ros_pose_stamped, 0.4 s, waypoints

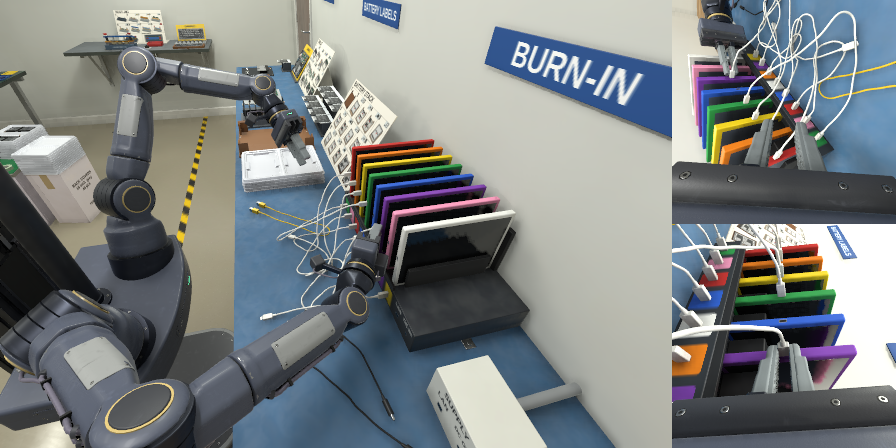R 656 -96 145, 57 82 0, 0 0 100, 11. L 538 188 200, 36 -70 -62, -28 55 -79, 24. Base. Camera 432 -585 607, 20 74 -64, 97 -24 1
right_pose: {position: {x: 0.6563, y: -0.0963, z: 0.1447}, orientation: {x: 0.209, y: 0.677, z: 0.674, w: 0.211}}
right_gripper: {position: 0.0114}
left_pose: {position: {x: 0.5378, y: 0.1880, z: 0.1998}, orientation: {x: -0.208, y: 0.874, z: -0.426, w: 0.103}}
left_gripper: {position: 0.0238}
base: {forward: 0.0000, left: 0.0000, turn_left: 0.000}

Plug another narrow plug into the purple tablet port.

right_pose: {position: {x: 0.6580, y: -0.0960, z: 0.1440}, orientation: {x: 0.214, y: 0.676, z: 0.671, w: 0.216}}
right_gripper: {position: 0.0000}
left_pose: {position: {x: 0.5391, y: 0.1881, z: 0.1990}, orientation: {x: -0.208, y: 0.874, z: -0.426, w: 0.102}}
base: {forward: 0.0002, left: 0.0000, turn_left: 0.000}
